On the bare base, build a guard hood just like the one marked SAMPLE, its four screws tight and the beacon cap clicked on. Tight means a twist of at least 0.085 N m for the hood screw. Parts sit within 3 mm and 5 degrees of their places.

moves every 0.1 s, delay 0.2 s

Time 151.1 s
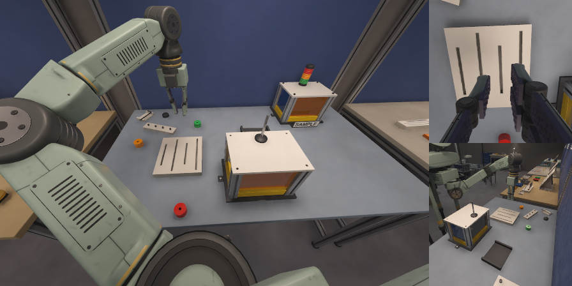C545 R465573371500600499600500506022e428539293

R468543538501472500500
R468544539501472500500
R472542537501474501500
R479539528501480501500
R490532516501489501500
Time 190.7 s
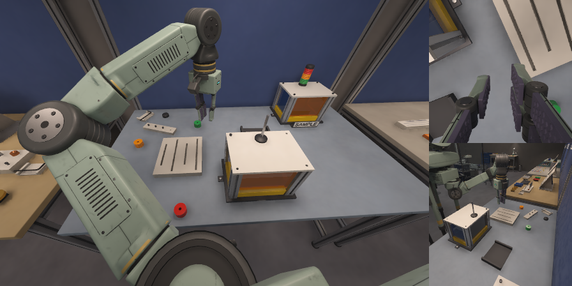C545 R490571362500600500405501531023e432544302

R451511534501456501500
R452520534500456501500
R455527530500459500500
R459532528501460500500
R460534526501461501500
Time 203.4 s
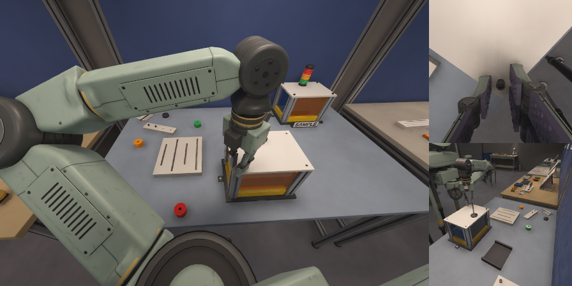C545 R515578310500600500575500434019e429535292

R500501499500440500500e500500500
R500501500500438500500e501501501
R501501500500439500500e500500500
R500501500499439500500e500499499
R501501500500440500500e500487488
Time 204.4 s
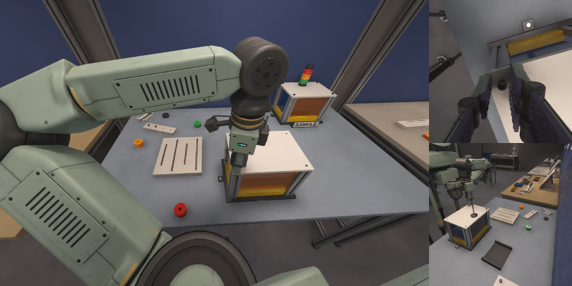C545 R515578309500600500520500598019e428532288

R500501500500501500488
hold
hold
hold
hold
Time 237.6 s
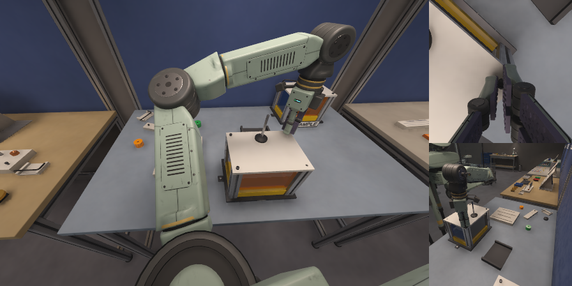C545 R563577347500600499578500563005e478540328

R502502501500562499500e501508504
R502502501500561500500e502504502
R502502501500561500500e500498499
R502502501500561499500
R502502500500561499500e499500500
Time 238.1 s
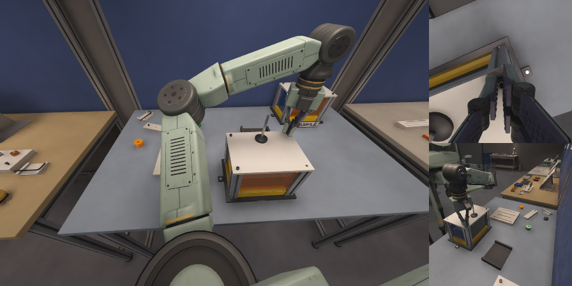C545 R563578348500600500589500455005e480546331

R502502500500562500500
R502502500500561500500e500497499
R502502500500560500500
R502502500500562500500e500500500
R501502500499562500500e500500500
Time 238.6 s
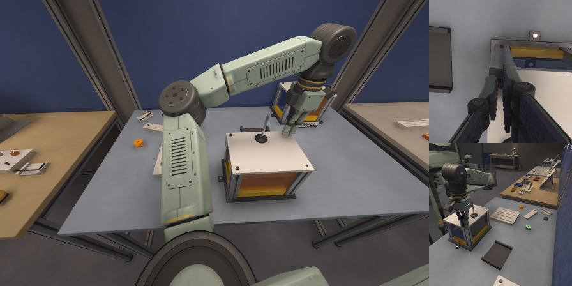C545 R563578348500600500500500400005e480546330

R501502500499562500500e500501500
R501502499500561500500e499501500
R501501499500562500500e499501500
R501501500500562500500e499498499
R501501500500562500500
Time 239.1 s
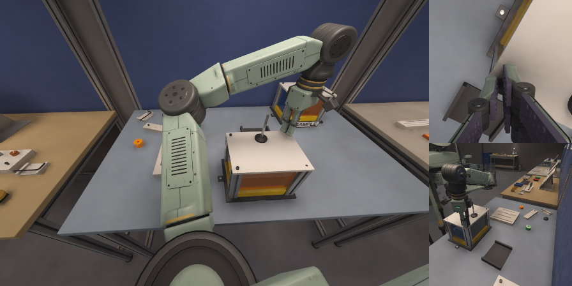C545 R564577348500600500415500447005e480546331

R501501500500562500500e499500500
R500501500500560500500
R500501501500561500500e502508503
R500501501500557500513
R501501501500536500500
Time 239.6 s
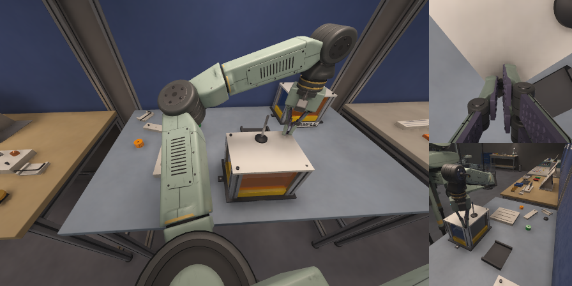C545 R564578347500600500416500554005e480547331

R501502501500514500500
hold
hold
hold
hold
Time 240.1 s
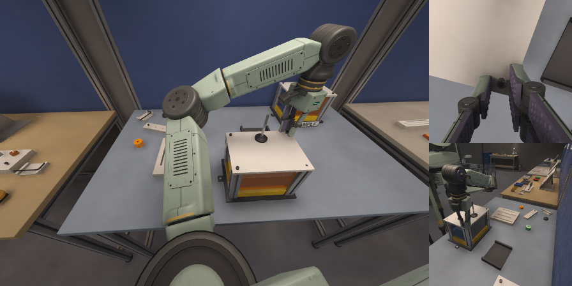C545 R564578347500600500467500594019e481550332

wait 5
R499500500500475500500
R499500500500450500500
R500499500500440500500
R501500500500439500500
R501500500500439500500
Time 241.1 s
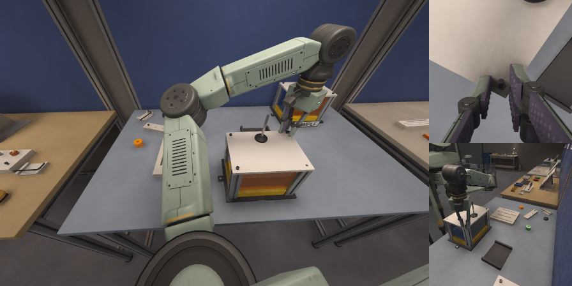C545 R563578347500600500436500577019e480547331

R500500500500440500500
R499500501500439500500
R499500501500440499500e497490495
R499499501500438499500e498494497
R500500500500438500500e500501501
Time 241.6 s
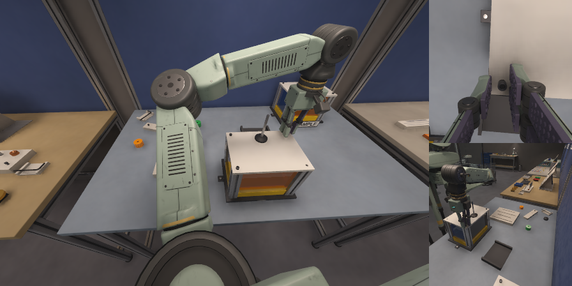C545 R564578347500600500403500477019e478538327

R500500500500439500500e500499499
R500500500500440500500e500500500
R499500500500439500500e498501500
R500500500500439500500e499502501
R499500500500439500500e500500500
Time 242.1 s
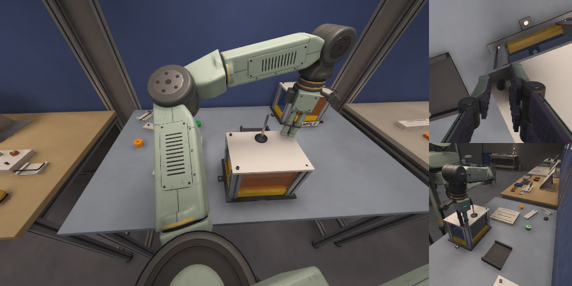C545 R563578348500600500479500402019e478537326

R499500499500439500500e499498499
R499500499500438500500e499501500
R499500500500439500500e499499499
R500501500500440500500e499502501
R500500499500439500500e499498499
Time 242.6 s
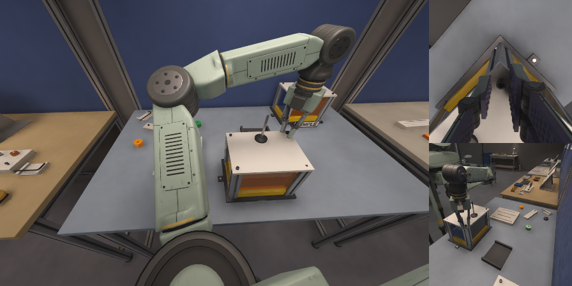C545 R563578347500600500580500439019e478537326

R500500499500439500500e500500500
R500500500500440500500e500500500
R501500500500440500500e499501500
R500500500500440500500e500494497
R500500500500439500500e500498499
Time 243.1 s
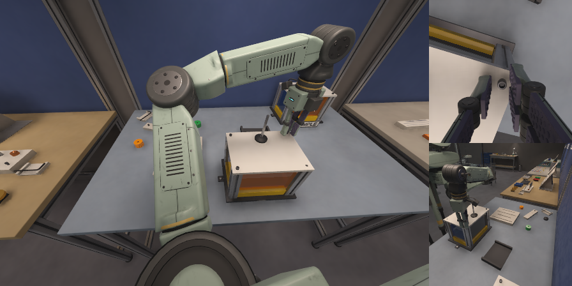C545 R563578347500600500589500546019e477537326

R500500500500442500500
R501500500500464500500e500496497
R500500500500487500500
R500500500
hold
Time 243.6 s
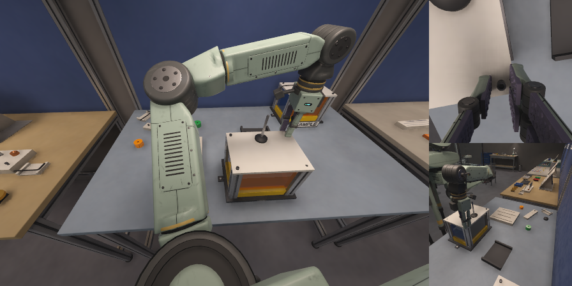C545 R563578347500600500513500599019e477535325

R500500500500500500488
hold
hold
hold
R501500499
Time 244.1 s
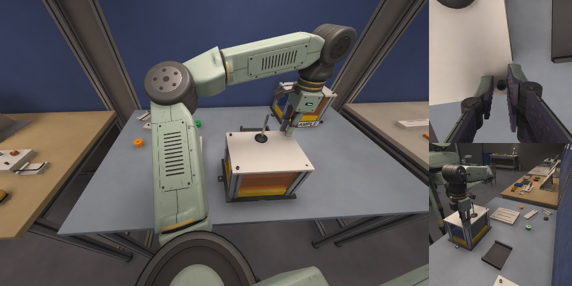C545 R563578347500600500511500599011e477535325

hold
R500500500500504500497
R500500500500525500500
R499500500500548500500
R499500500500559500500
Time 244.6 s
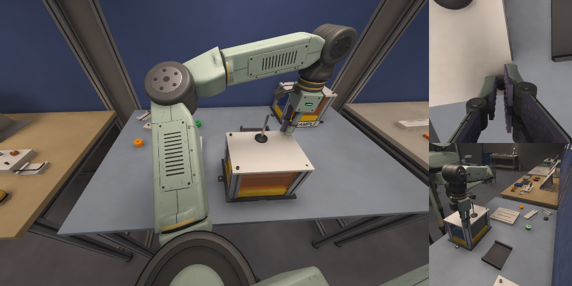C545 R563578347500600500517500599007e477535325

R499500501500561500500
R499500501500561500500e504520510
R500500501500561500500
R500500500500560500500e502505503
R500500500500560500500
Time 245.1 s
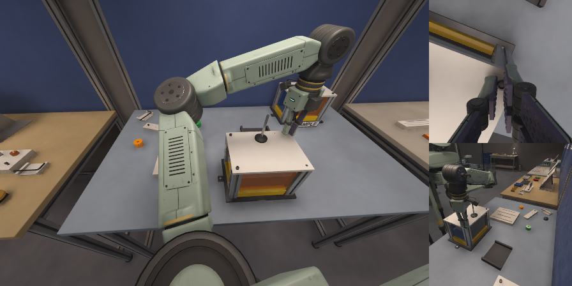C545 R563578347500600500591500542006e478544329

R500500500500561500500e500498499
R500500500500561500500
R500500500500561500500e500495498
R500500500500561501500
R500500499500561500500e501499500
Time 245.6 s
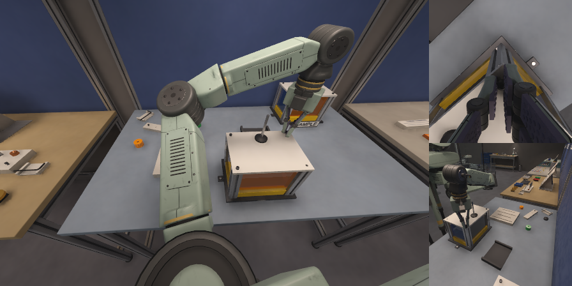C545 R563578348500600500570500428006e479547331

R500500499500562500500e501501501
R500500499500562500500e500497499
R500500499500561501500e501500500
R500500499500561500500e501500500
R500500499500560500500e500501500
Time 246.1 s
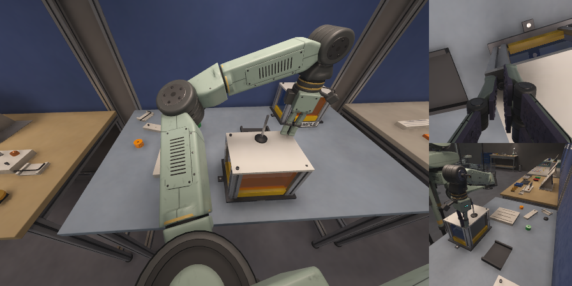C545 R563578348500600500465500406006e479546330

R500500499500561500500e502504502
R500500499500561501500e501500500
R500499499500560501500e501499500
R500499499500562500500e500497499
R500499499500560500500
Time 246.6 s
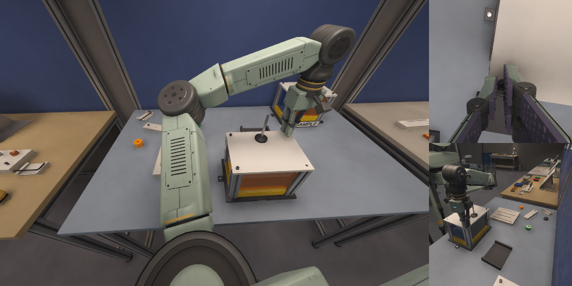C545 R564578347500600500400500490006e479546330

R500499499500561500500e500498499
R500499499500562500500
R500499500500556500513e501507503
R500499500500537500500
hold
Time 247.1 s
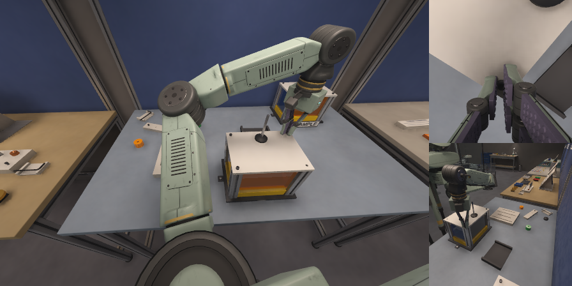C545 R563578347500600500438500578006e480547331

R500501500500502500500
hold
hold
R500500501500475500500
R500500501500450500500
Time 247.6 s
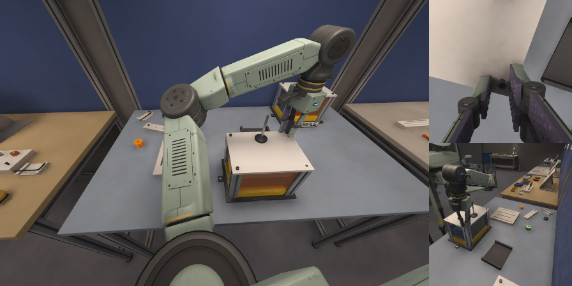C545 R564578347500600500467500594019e480549332

R500500500500440500500
R500500500500438500500
R500500500500438500500
R500500501500439500500
R500500501500439500500e498491495
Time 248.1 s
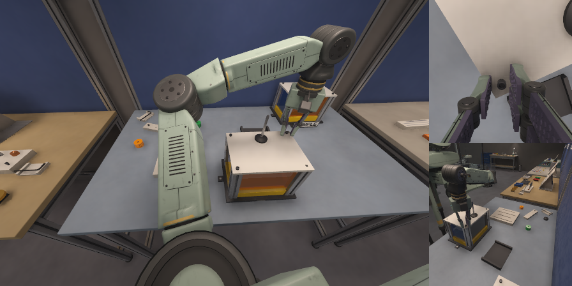C545 R564578347500600500409500542020e479542329

R500500500500440500500e499497498
R500500500500439500500e499501500
R500500500500439500500e499499499
R500500500500439500500e499500500
R499500500500439500500e499502501
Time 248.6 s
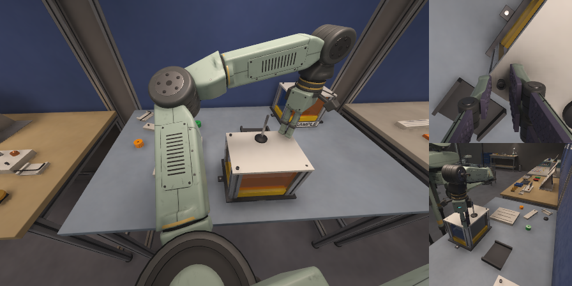C545 R563578347500600500431500428019e478538326

R499500500500440500500e499501500
R499500500500439500500e499500499
R500500500500439500500e499497498
R499500500500439500500e499501501
R499500500500439500500e499498499
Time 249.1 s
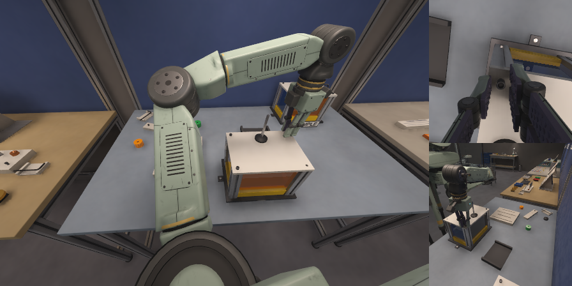C545 R563578347500600500524500403019e478537326

R500500500500438500500e499501500
R500500500500439500500e500499499
R500500500500440500500e500501501
R499500500500440500500e500502501
R500500499500439500500e500500500
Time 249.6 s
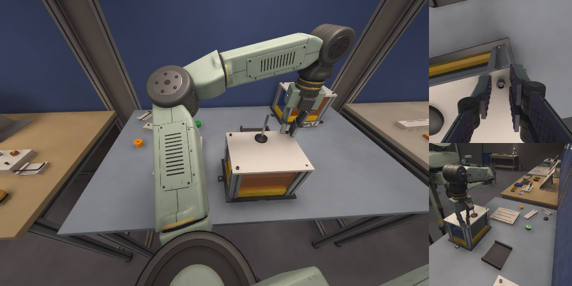C545 R563578347500600500600500490019e477537326

R500500499500439500500e500498499
R501500499500439500500e500498499
R500500500500439500500
R500500500500443500500
R500500500500464500500
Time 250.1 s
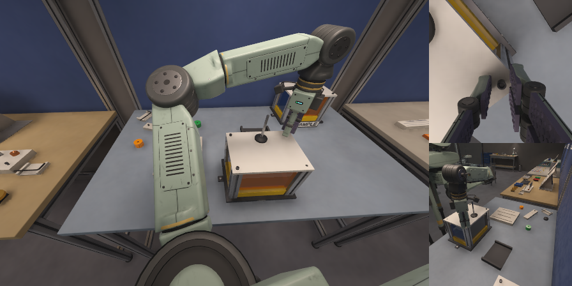C545 R563578347500600500561500579019e477537326

R500500500500486500500e500499499
hold
hold
R501500500500501500488
R501500499
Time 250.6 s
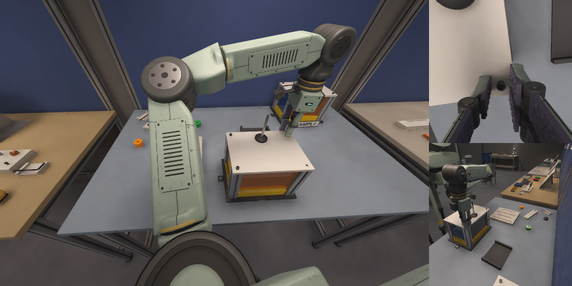C545 R563578347500600500510500599020e477532323

hold
hold
hold
hold
R500499500500504500497
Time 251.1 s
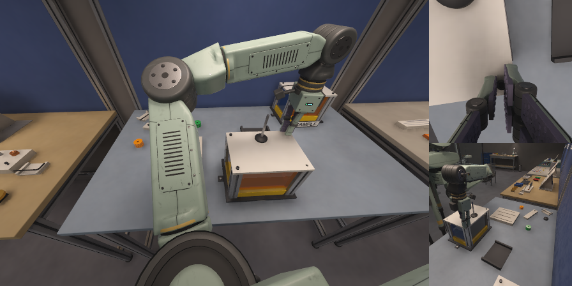C545 R563578347500600500511500599007e477532323

R500500500500525500500
R499500500500547500500
R499500500499558500500
R499500500499561500500
R500500500500560500500
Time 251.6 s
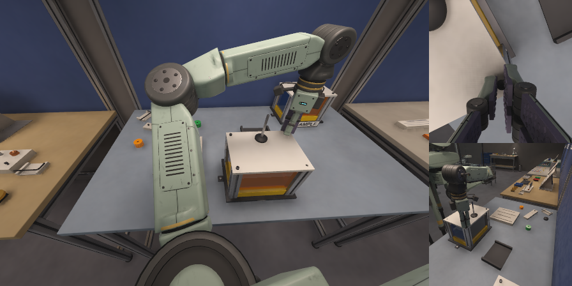C545 R563578347500600500555500584006e477536325

R500500500500560500500e504521510
R500500500500562500500
R500500500500561500500e499505502
R500500500500561500500
R500500500500561500500e499497499
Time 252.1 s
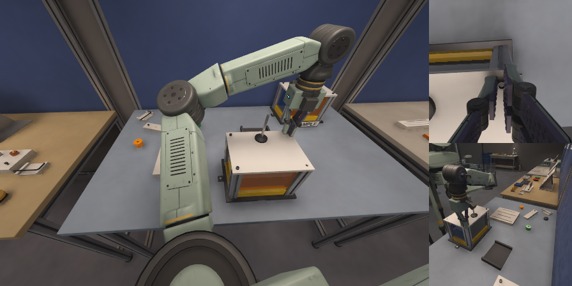C545 R563578347500600500600500499006e479546330

R500500500500560500500
R500500499500561500500e500498499
R500500499499562500500
R501500499500561500500e500495498
R501499499500562500500
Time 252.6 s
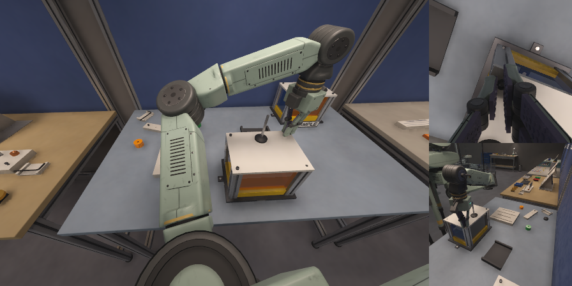C545 R563578348500600501533500405006e479546330

R501499499500562501500e501499500
R501499499500560501500e502500500
R501499499500561500500e501502501
R501499499499562500500e501500500
R501499499500562500500e500499500
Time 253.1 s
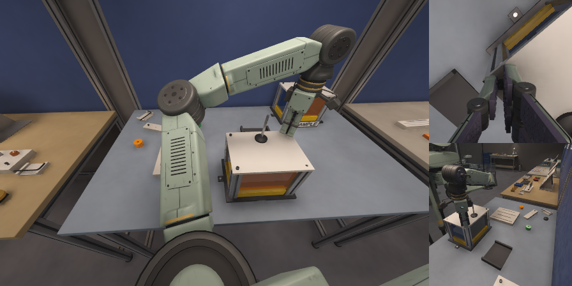C545 R563578348500600501429501429006e479546330

R500499499500561500500e500497499
R500499499500560500500
R500499499500560500500e500498499
R500499499500561500500
R500499499500561500500
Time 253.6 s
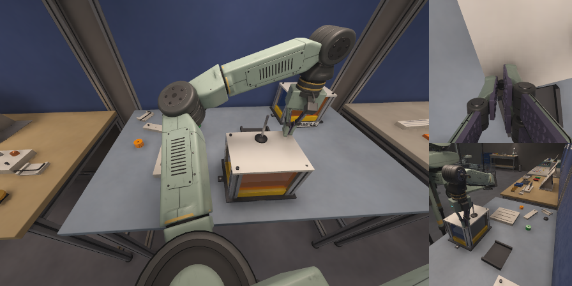C545 R564578347500600500406500533006e480547331

R500499500500558500513
R500499500500536500500
R501499500500513500500
hold
hold
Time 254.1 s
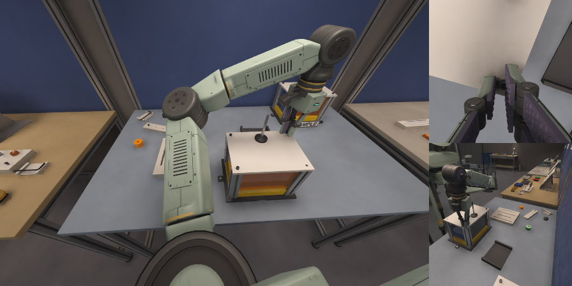C545 R564578347500600500466500594013e481551333

R500500502
hold
hold
R500500500500475500500
R500500500500450500500
R500500500500439500500e494480492
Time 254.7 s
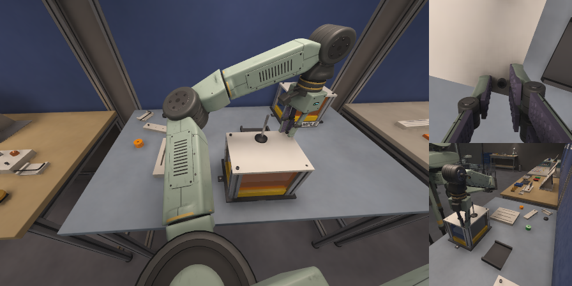C545 R564578347500600500467500594019e481551332

R500501501500438500500
R499500500500439500500
R500500500500440500500
R499500501500440500500
R500500500500439499500e498492495
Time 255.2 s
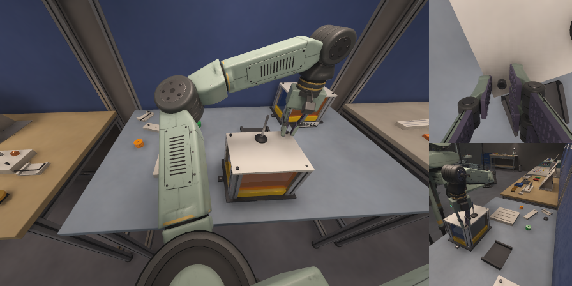C545 R564578347500600500402500520019e479542329

R500500500500438499500e498497498
R499500501500439500500e500502501
R499500501500440500500
R500500500500440500500e499500500
R500500500500438500500e500503502
